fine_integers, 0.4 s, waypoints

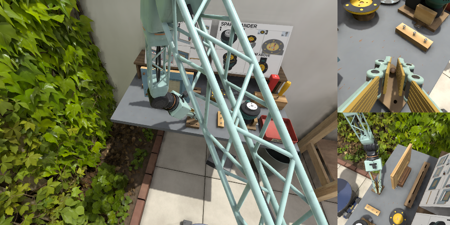R 691 188 857, 41 -58 -71, -82 -57 -1, 13. Camera 56 227 1582, 64 14 -75, 21 -98 0
69118,18794,85699,23181,-12161,9648,1293

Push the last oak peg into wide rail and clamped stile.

69095,18798,85790,23210,-12173,9624,0
